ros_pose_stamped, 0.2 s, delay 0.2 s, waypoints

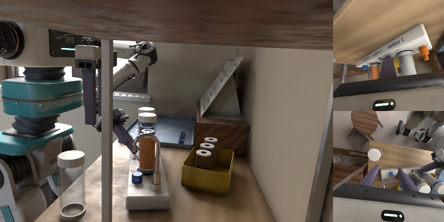R 402 -262 228, 0 1 -100, -14 99 1, 72. L 416 -32 57, 76 -24 -61, 30 95 -1, 0. Base. Camera 707 -806 381, -23 95 -21, 97 24 5
right_pose: {position: {x: 0.4016, y: -0.2623, z: 0.2284}, orientation: {x: -0.070, y: 0.998, z: 0.003, w: 0.001}}
right_gripper: {position: 0.0721}
left_pose: {position: {x: 0.4160, y: -0.0317, z: 0.0568}, orientation: {x: 0.135, y: 0.886, z: -0.070, w: 0.438}}
left_gripper: {position: 0.0000}
base: {forward: 0.0000, left: 0.0000, turn_left: 0.000}

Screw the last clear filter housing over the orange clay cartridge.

right_pose: {position: {x: 0.3919, y: -0.3059, z: 0.2284}, orientation: {x: -0.219, y: 0.976, z: 0.002, w: 0.000}}
left_pose: {position: {x: 0.4165, y: -0.0302, z: 0.0531}, orientation: {x: 0.134, y: 0.890, z: -0.067, w: 0.432}}
